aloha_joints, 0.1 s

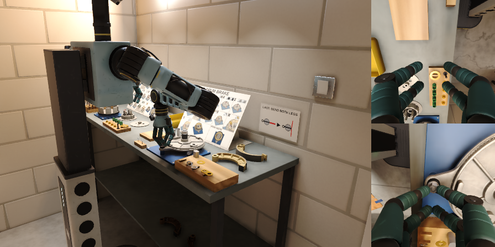R joints 57 26 -93 121 54 -96 86, 284 -49 72, 2 -11 -99, 99 16 0, 8, tips 18 -12 131, 19 13 131, -19 5 129, -19 -9 129. L joints 82 99 -89 140 -95 85 -137, 303 335 200, 0 0 -100, -100 -2 0, 32, tips 19 24 131, 19 -24 131, -19 -24 131, -19 23 131. Torso joints 812. Base. Camera -319 -1090 527, 55 79 -29, 82 -57 0
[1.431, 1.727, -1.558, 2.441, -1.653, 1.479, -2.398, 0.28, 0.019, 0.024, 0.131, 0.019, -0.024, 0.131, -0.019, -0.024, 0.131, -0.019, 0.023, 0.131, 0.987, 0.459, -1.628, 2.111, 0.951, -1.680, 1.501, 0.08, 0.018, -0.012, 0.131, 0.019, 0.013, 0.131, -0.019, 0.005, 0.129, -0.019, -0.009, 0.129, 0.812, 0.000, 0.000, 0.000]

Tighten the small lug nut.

[1.431, 1.726, -1.559, 2.441, -1.654, 1.478, -2.398, 0.28, 0.018, 0.024, 0.131, 0.019, -0.024, 0.131, -0.019, -0.024, 0.131, -0.019, 0.024, 0.131, 0.918, 0.464, -1.568, 2.104, 0.943, -1.719, 1.785, 0.00, 0.018, -0.007, 0.129, 0.019, 0.006, 0.129, -0.019, 0.004, 0.128, -0.019, -0.007, 0.129, 0.812, 0.000, 0.000, 0.000]
